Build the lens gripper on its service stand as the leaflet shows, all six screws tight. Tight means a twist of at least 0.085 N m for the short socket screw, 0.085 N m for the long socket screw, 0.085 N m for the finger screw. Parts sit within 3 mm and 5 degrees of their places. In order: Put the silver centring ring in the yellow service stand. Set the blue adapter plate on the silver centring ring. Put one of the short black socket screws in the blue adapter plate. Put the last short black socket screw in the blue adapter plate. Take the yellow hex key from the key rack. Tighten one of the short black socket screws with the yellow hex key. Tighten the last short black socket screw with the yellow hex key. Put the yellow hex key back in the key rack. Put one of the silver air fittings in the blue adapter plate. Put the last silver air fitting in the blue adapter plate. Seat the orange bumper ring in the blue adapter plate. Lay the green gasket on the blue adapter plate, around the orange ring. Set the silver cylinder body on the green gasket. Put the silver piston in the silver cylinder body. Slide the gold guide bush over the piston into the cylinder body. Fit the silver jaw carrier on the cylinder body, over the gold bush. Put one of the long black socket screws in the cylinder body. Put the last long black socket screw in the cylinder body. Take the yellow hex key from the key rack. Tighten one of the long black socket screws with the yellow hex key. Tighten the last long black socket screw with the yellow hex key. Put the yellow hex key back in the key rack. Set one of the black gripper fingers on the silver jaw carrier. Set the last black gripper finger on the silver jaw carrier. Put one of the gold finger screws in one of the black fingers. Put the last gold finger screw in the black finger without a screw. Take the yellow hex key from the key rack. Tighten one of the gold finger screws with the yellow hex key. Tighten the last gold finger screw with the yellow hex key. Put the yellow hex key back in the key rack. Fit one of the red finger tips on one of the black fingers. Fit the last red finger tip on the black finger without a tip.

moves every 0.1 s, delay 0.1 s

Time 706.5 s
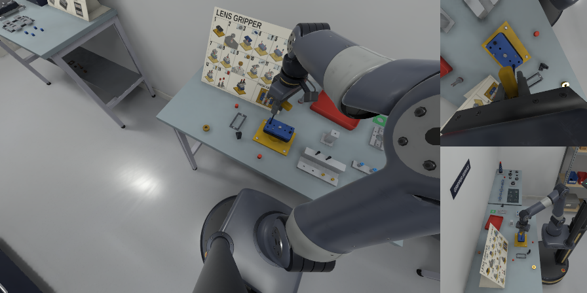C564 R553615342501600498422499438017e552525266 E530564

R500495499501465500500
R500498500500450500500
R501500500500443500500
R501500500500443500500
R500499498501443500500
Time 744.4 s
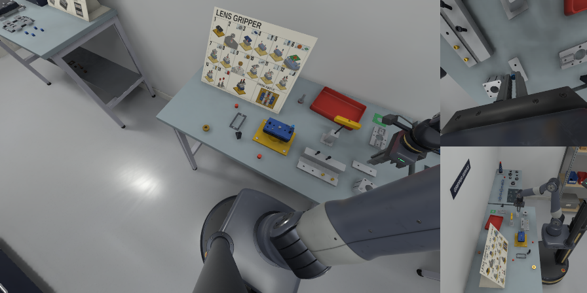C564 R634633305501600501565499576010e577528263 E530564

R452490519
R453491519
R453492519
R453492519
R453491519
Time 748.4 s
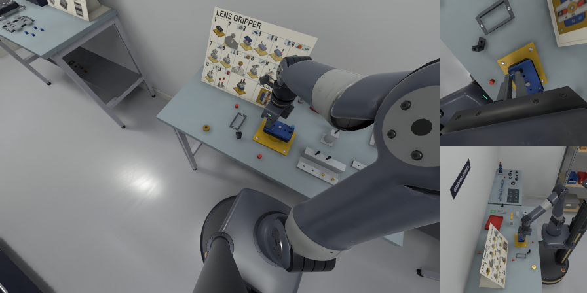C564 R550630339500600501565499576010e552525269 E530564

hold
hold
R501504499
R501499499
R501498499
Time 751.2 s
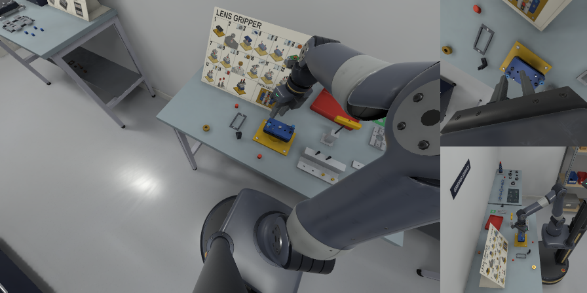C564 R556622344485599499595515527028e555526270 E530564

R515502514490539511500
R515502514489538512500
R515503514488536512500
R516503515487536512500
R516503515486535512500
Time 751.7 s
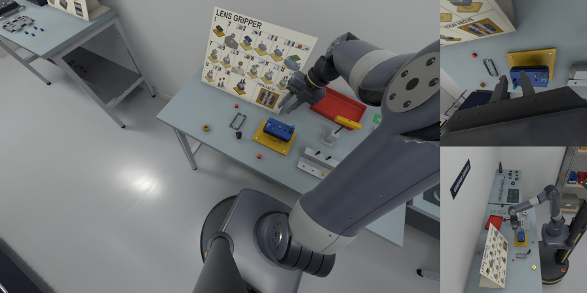C564 R564623352462593498582532453028e564531282 E530564

R515502515486533513500
R515502515485532513500
R516501515485531514500
R516501516484530514500
R516500516484529514500
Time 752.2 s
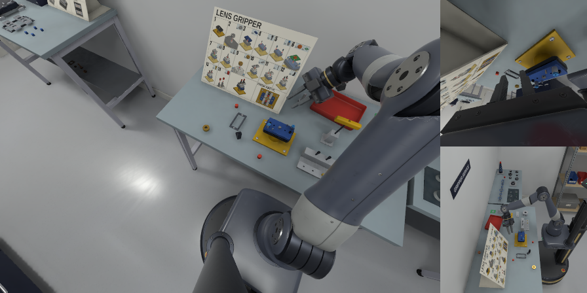C564 R572624361441581504529525408028e575539291 E530564

R515499516484527515500
R515498516483526516500
R515497517483524516500
R515495517484522515500
R515494517484520516500
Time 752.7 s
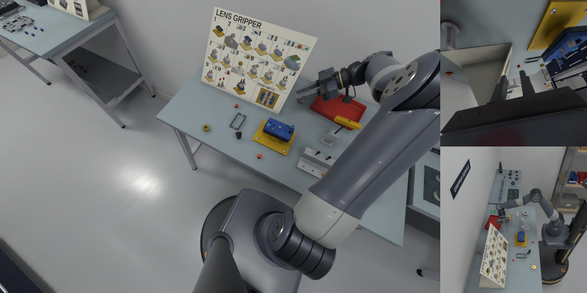C564 R581624370424564514476494403028e585548298 E530564

R512494518483518517500
R504497518482515517500
R493501516483512516500
R480509512489507510500
R471513508
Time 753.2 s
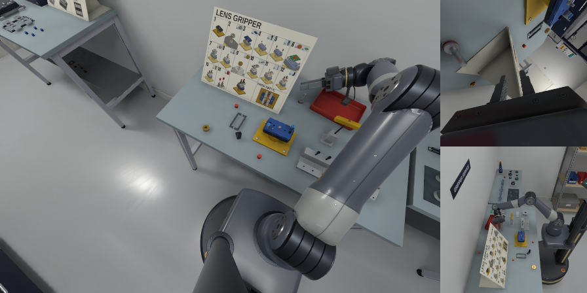C564 R585622380413545521457453423028e593559305 E530564

R474511505
R482507503
R492503501
hold
hold
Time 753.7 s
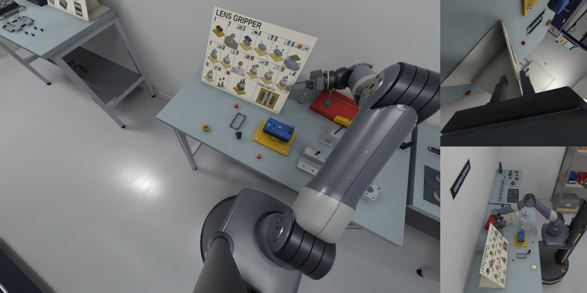C564 R574627384412543521457450425028e589560308 E530564

R500500498500500500472
hold
R500499499
hold
hold
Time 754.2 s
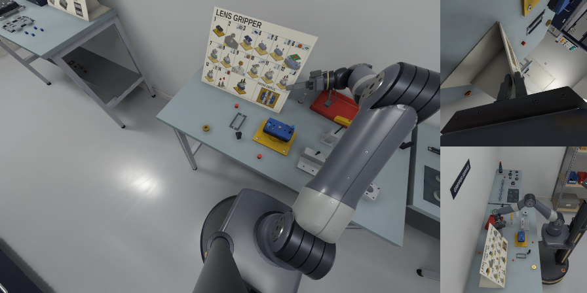C564 R574627384412543521457450425005e589560308 E530564

hold
R499500498
R495500496
R491500494
R488500493
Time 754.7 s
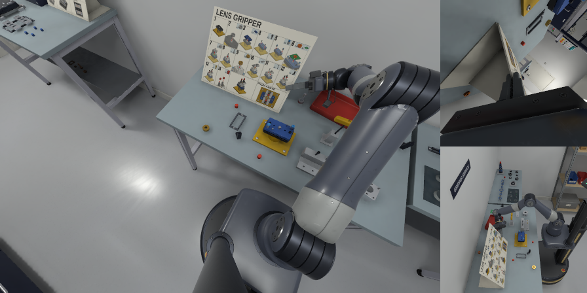C564 R572627383412543522457450425003e588559308 E530564

R487500492
R487500492
R487500492
R488500493
R489500493
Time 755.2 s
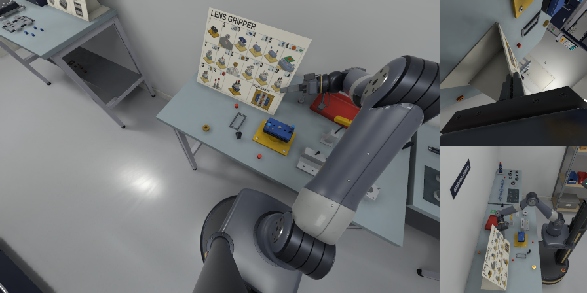C564 R566627380412543523456450425003e585555306 E530564

hold
hold
hold
R499500499499499499532
hold
hold
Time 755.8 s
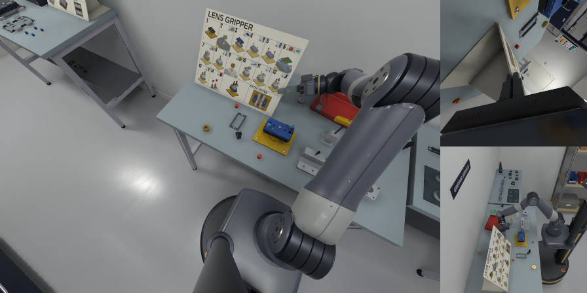C564 R564627379412543522456450425003e583553305 E530564

hold
hold
hold
R502498498
R509495496
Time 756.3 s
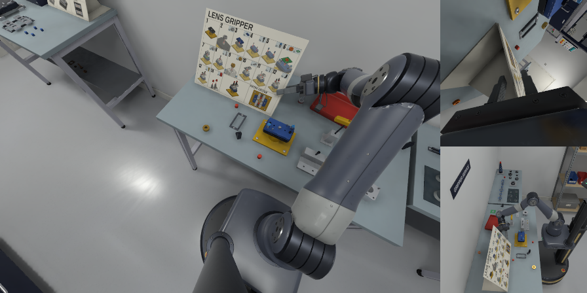C564 R564628379413543521457450425035e583553305 E530564

R517491495
R525487493
R530487495
R535495507
R535505520501501499500
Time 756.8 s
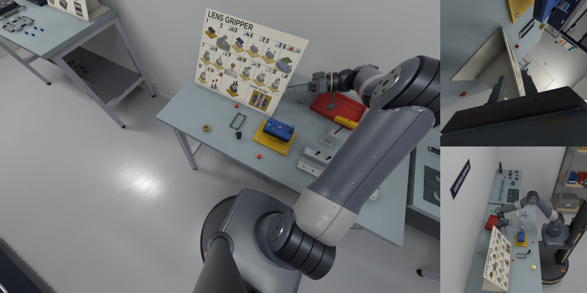C564 R574623377413544521457450425035e588554303 E530564

R531512527504506494500
R526514528507512488500
R523515529509516484500
R522515529511518483500
R522515529512519482500
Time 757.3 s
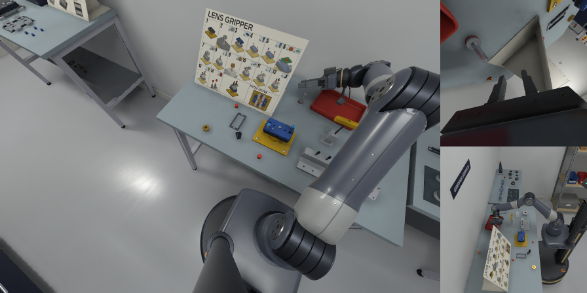C564 R590629391424553538439464429035e593560306 E530564

R523515530512519482500
R523515530510516484500
R520516531508513488500
R514517536505508493500
R504517538
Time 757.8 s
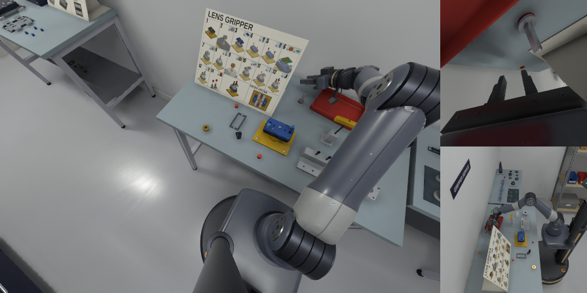C564 R602638408457560567415497448035e590559307 E530564

R485513532501501499500
R467507525
R459503522
R459503522
R460504522
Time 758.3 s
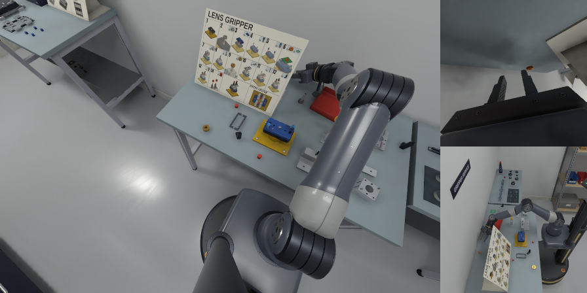C564 R593644424460560569413500450035e585569316 E530564

R463504521
R470502517
R479501510
R490499504
hold
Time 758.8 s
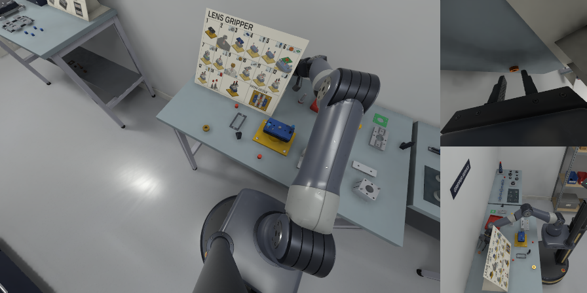C564 R575646435460560569413500450035e576573322 E530564

R501499499
hold
R500500500
R498504504
R497508507
R496508507
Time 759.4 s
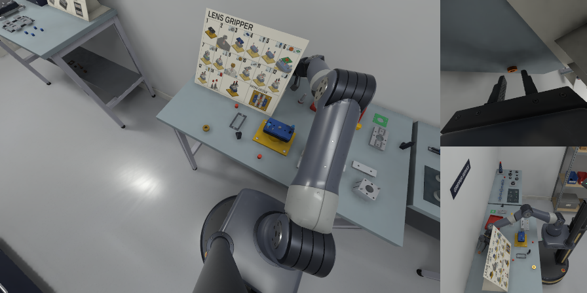C564 R574647436460560569413500450035e575575323 E530564

R497504505
R498502502
hold
hold
hold
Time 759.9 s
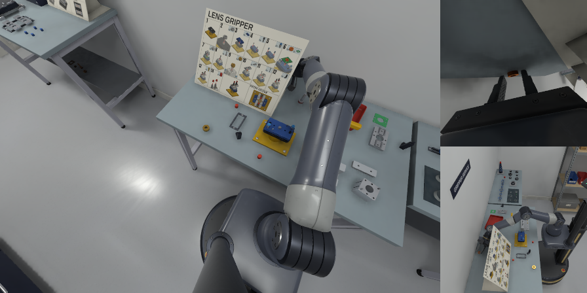C564 R573650439460560569413500450035e575578325 E530564

hold
hold
R500498499
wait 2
R500499499500500500493
hold
R500499498500500500493
hold
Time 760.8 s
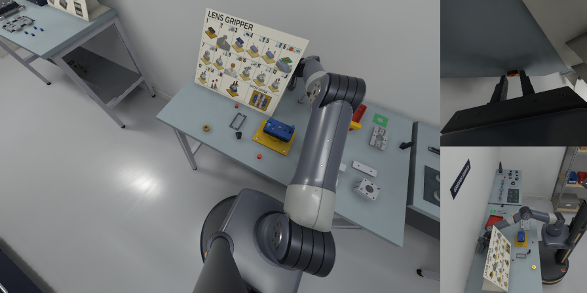C564 R573650439460560569413500450023e575578325 E530564

R500498499501500500493
hold
R500499499500500500493
R505494493
R513487484
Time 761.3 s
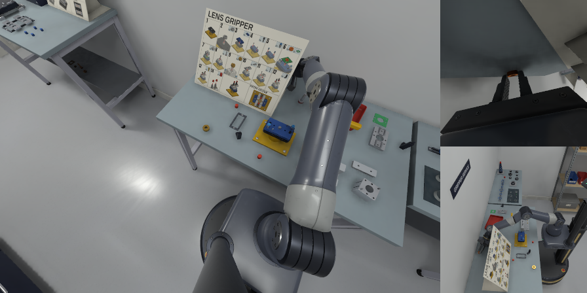C564 R573649438460560569413500450022e575578325 E530564

R525484477
R535489474
R541493474
R543495474
R543494474
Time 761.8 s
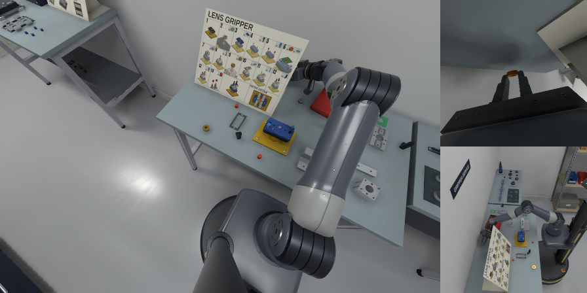C564 R589644426460560570413500450022e582570318 E530564

R542494474
R529492468
R507488459
R488484454500498500500
R476483454499494500500
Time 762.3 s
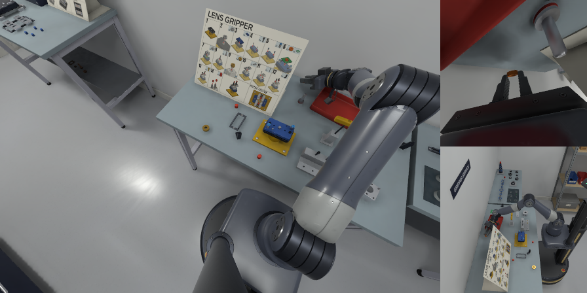C564 R603639408460559570413500450022e590561308 E530564

R470484454499491500500
R468484455499489500500
R468484454500489500500
R467484454500489500500
R467484454499489500500
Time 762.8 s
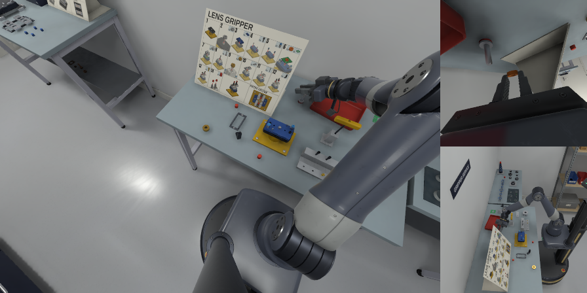C564 R587631384450560562423501437022e583544294 E530564

R468485454499488500500
R470486452500488501500
R471487451500489501500
R472489450499489500500
R474490449499489500500
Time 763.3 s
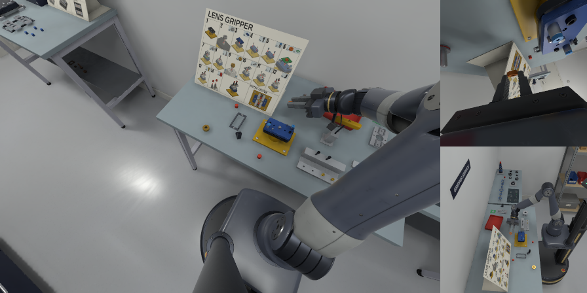C564 R570624358438560551437501423022e574532279 E530564

R477498453499489500500
R480509458500491500500
R487514472500494500500
R495513488499497500500
R499510498
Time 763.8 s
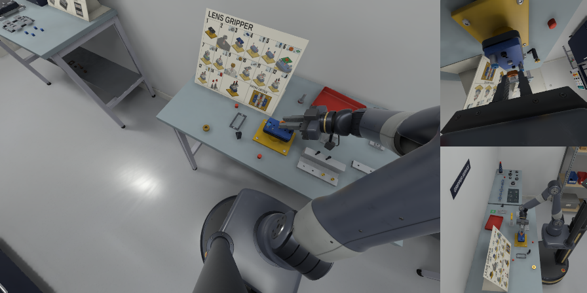C564 R561626338432560542449501414022e569527269 E530564

R500507500
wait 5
R500500500
hold
hold
hold
R500502499
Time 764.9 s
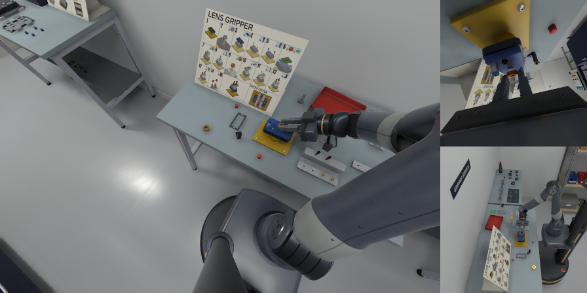C564 R560629338431560541449500414022e571528271 E530564

R500504500
R500505500
R500505500500499500500
R500505500
R500505499
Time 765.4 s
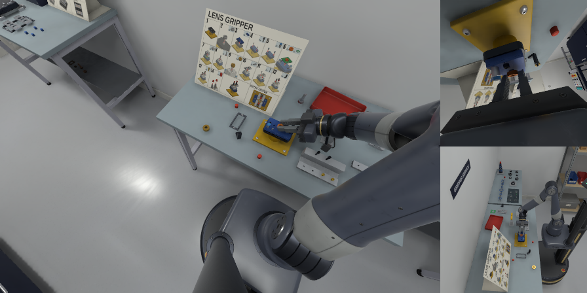C564 R560631339431560540450500414022e572529273 E530564

hold
R500501499500500500500
hold
hold
R500500500
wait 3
R500500499500500500510
R500500499500500500508
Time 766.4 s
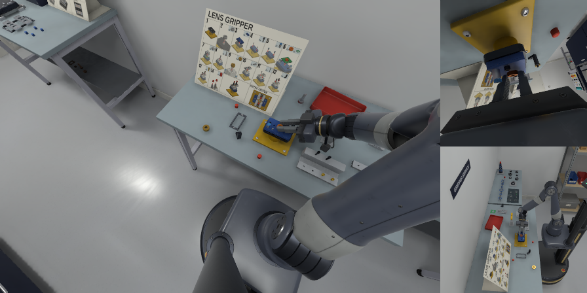C564 R560632339431560540450500414022e572529274 E530564

hold
hold
R500499499
R500491499
R500479500
R500472500
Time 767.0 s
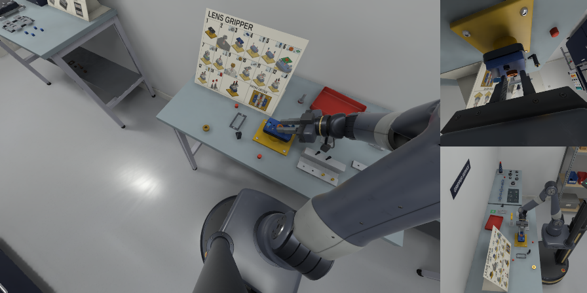C564 R560630338431560540450500414030e571529272 E530564

R500472499
R500481499
hold
R500499500
hold
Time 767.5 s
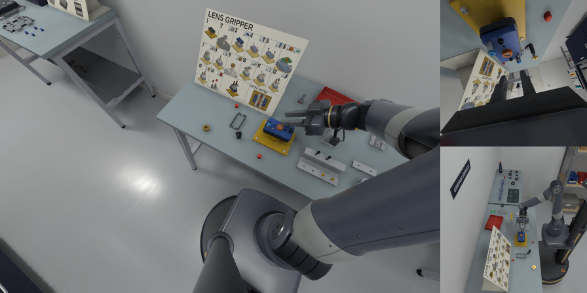C564 R560620338431560540450500413030e567526265 E530564

hold
B502494500
B507482499
B512472498
B512471498
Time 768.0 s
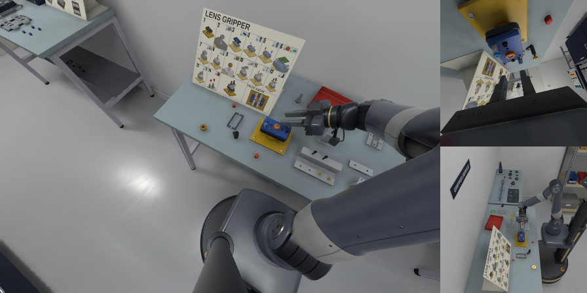C564 R560620338431560540450500413030e566526266 E530564

R501499500 B508480499
hold
hold
hold
hold
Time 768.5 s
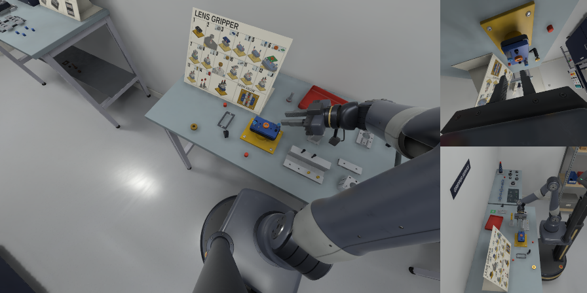C564 R560619338431560540450500413030e567526265 E530564

hold
R500490499500500500540
R503480500500500499540
R520478504498500496540
R538482509496501493533
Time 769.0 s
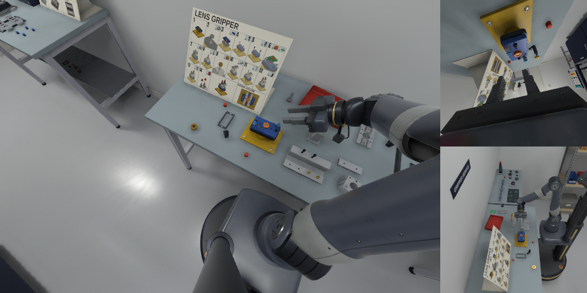C564 R562614339432561540450500413044e565525263 E530564

R550491512495501491500
R554499512494501491500
R555503512494501491500
R556505512494501490500
R556505512495501490500
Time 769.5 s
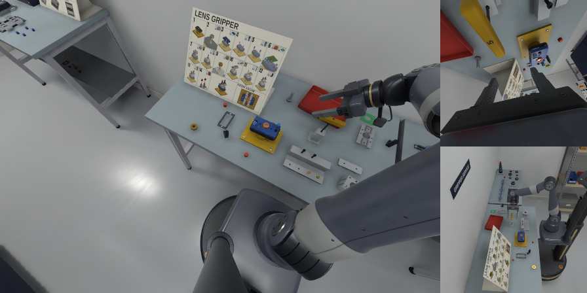C564 R589611345444576534448500414072e572528268 E530564

R555505512495501490500
R555505512494501490500
R555504512494501490500
R555504512494501490500
R555505512494501490500
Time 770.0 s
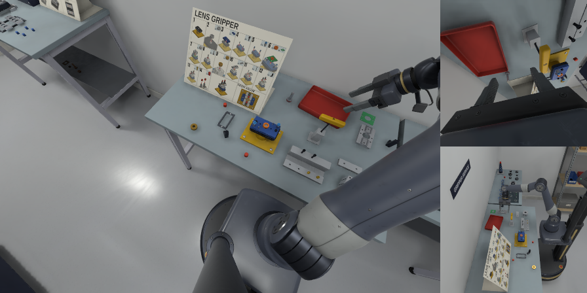C564 R620614352459588525447500415072e586536279 E530564

R555505512495501490500
R555504512495501489500
R556505512494501489500
R554509512494501490500
R551518511494501490500
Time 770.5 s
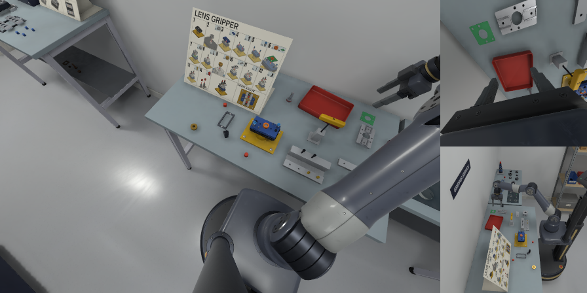C564 R651616358477596515445500416072e601552291 E530564

R546528510494500490500
R535539507494500490500
R525547505494501490500
R515548503495501491500
R508545501496500493500
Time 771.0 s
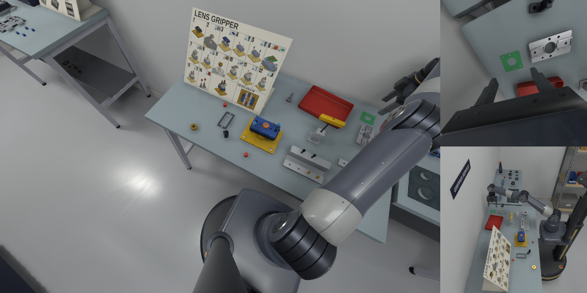C564 R671636362495600503443500418072e612577302 E530564

R502530500498500495500
R500514500
R499504499
hold
hold
